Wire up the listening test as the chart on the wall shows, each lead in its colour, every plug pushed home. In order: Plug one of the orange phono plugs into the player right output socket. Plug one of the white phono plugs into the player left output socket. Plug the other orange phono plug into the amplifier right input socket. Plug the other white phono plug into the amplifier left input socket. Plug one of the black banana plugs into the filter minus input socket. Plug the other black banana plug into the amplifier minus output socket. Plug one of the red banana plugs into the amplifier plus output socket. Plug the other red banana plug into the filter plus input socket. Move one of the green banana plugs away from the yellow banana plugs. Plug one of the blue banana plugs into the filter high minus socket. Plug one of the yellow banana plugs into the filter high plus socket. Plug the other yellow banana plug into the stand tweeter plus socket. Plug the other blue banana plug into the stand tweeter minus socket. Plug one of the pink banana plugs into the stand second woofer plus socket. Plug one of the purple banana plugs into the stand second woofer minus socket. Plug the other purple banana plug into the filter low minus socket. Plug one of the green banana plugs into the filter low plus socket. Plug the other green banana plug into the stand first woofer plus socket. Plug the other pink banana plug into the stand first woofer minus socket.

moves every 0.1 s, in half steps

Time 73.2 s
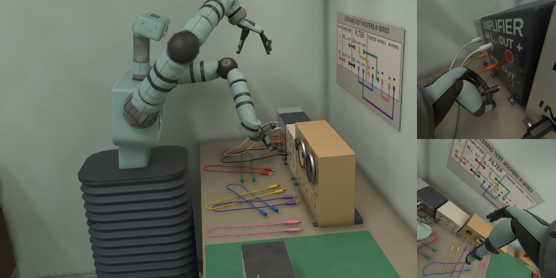C519 R529564654494599510600506496081t513490603i518589604m503590605e474547590 L549679719550587501503500400003t515472590i516452592m505462553e507593744

hold
L507498505
L516498508
L515498506
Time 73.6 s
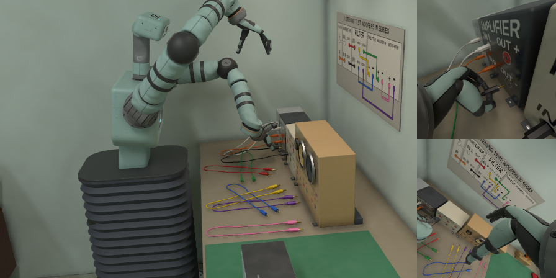C519 R529564654494599510600506496081t513490603i518589604m503590605e474547590 L551679719550587501503500400003t515472590i516452592m505462553e507594744

L508498504
L506496501
L506496501
L504496502
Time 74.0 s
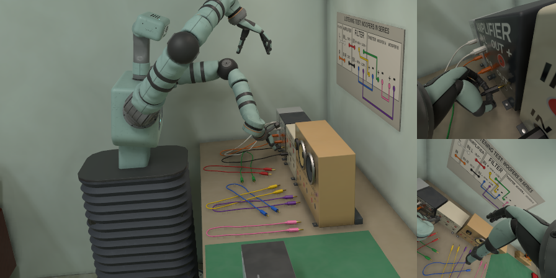C519 R529564654494599510600506496081t513490603i518589604m503590605e474547590 L553679720550587501503500400003t515472590i516452592m505462553e507594744

L504498502500498500500
L504498499500494497500
L503498498501492494500i501506497
L502498499499490493500t501493497i501507496
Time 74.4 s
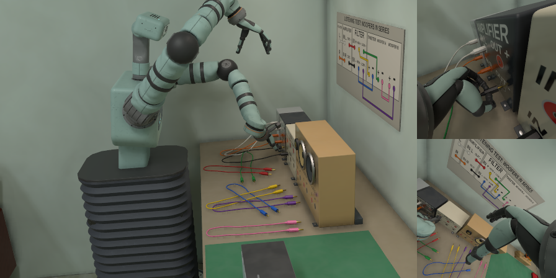C519 R529563654494599510600506496081t513490603i518589604m503590605e474547590 L553679719552586503507500400003t514472590i516452592m505462553e507595742

L502498499499488493500t502492496i502508495
L503498498t502491496i502509495
L506496501t503490495i502510494
L507496502t503489495
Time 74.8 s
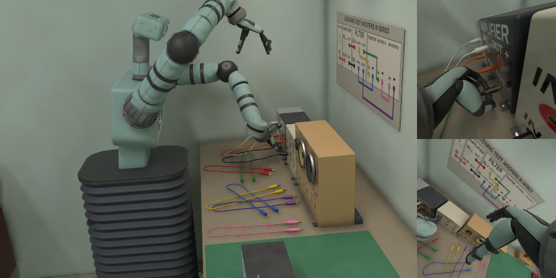C519 R529564654494599510600506496081t513490603i518589604m503590605e474547590 L554680719554584506512500401002t514472590i517452591m505462553e507596741

L508498501
hold
hold
hold
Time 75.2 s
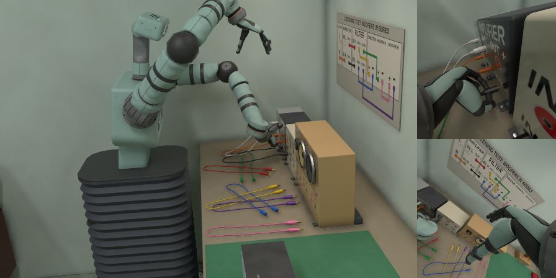C519 R529563654494599510600506496081t513490603i518589604m503590605e474547590 L555680719554584506512500401002t514472590i517452591m505462553e507597741

L507496502t503487493i501513492
L512498503t504482489i503517488
L514498502t504481489
L517498502t505480488i503518487
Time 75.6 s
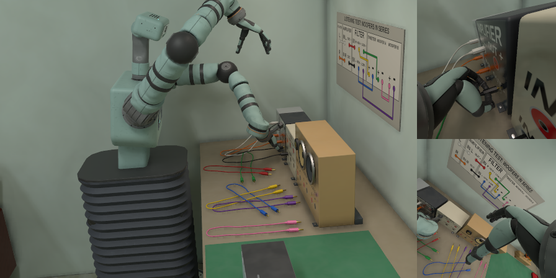C519 R528563654494599510600506496081t513490603i518589604m503590605e474547590 L556679719554584506512500401002t513471589i515452591m505462553e507597740

L520498502i504518488
L518498504
L512498503t505481489i504519488
L512498503
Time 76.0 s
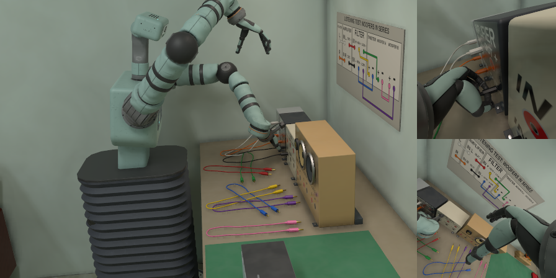C519 R528563654494599510600506496081t513490603i518589604m503590605e474547590 L557680719554584506512500401001t512471589i515452591m505462553e507598740

hold
hold
L504498502t503490495i502510494e501508504
L498498501t501500500i500501500
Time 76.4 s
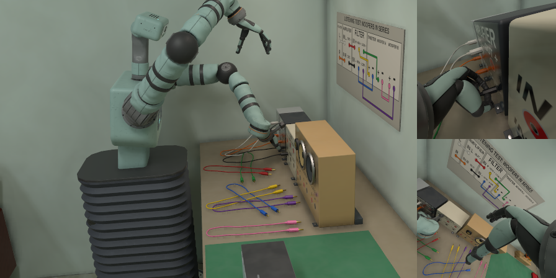C519 R529564654494599510600506496081t513490603i518589604m503590605e474547590 L557679719554584506512500401001t512471589i516452591m505462553e507598740

L498498501t500501500i500499500
L498496501t500502500i499498500
L494484499t500502500i500498500
L488470497500502500500t500503500i500498500
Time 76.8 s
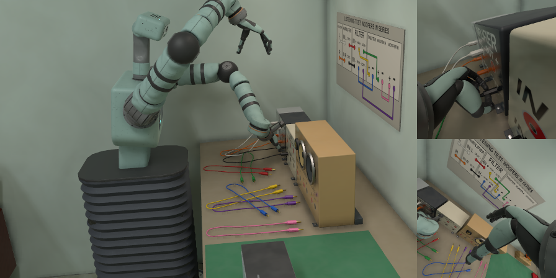C519 R529564654494599510600506496081t513490603i518589604m503590605e474547590 L557678719554584506511500401005t512473589i515450591m505462553e507597741

L476454488500506500500t501505501i499494500m500501503
L464446477501512502500t502503501m500501506
L452454461500522503500t502502501m500502506
L445470449500530503500m500500505
